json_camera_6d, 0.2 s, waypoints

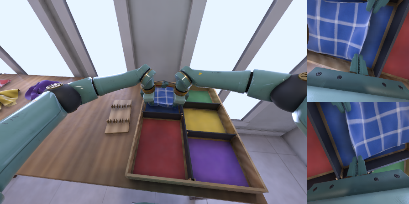R 123 16 598, -5 56 83, 10 -82 56, 4. L -6 5 607, 13 57 81, -7 82 -56, 2. Base. Head 5 45. Camera 492, 0 -71 -71
{"right": {"position": [0.123, 0.016, 0.598], "rotation": [-0.994, -0.112, 0.014, 0.101, -0.823, 0.559], "gripper": 0.004}, "left": {"position": [-0.006, 0.005, 0.607], "rotation": [0.988, -0.018, -0.151, -0.071, 0.825, -0.561], "gripper": 0.002}, "base": [0.000, 0.000, 0.000], "head": [0.086, 0.787]}

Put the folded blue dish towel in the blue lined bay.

{"right": {"position": [0.120, 0.055, 0.597], "rotation": [-0.993, -0.119, 0.015, 0.097, -0.727, 0.680], "gripper": 0.002}, "left": {"position": [-0.008, 0.045, 0.607], "rotation": [0.988, -0.022, -0.154, -0.090, 0.727, -0.681], "gripper": 0.000}, "base": [0.000, 0.000, 0.000], "head": [0.087, 0.788]}
